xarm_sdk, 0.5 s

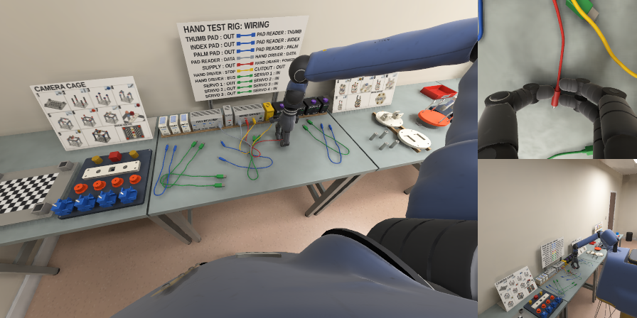R 662 -361 2, 0 0 -100, 98 -19 0, 7, tips 0 -17 158, 15 12 160, -15 13 160. Base. Head -12 52. Camera 129 -22 610, 60 -12 -79, -21 -98 0
arm.set_servo_cartesian([662.2, -361.2, 2.0, -180.0, -0.1, 79.3])
arm.set_gripper_position(37)
arm.move_thumb(0.0, -16.6, 158.4)
arm.move_index(15.2, 11.7, 159.9)
arm.move_middle(-15.2, 13.2, 159.7)
base.move(0.0, 0.0, 0.0)
head.move(-11.9, 52.0)

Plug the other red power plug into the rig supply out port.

arm.set_servo_cartesian([662.4, -361.0, 8.2, -180.0, -0.1, 79.3])
arm.set_gripper_position(0)
arm.move_thumb(0.0, -8.6, 154.3)
arm.move_index(15.2, 5.7, 156.8)
arm.move_middle(-15.2, 6.2, 156.7)
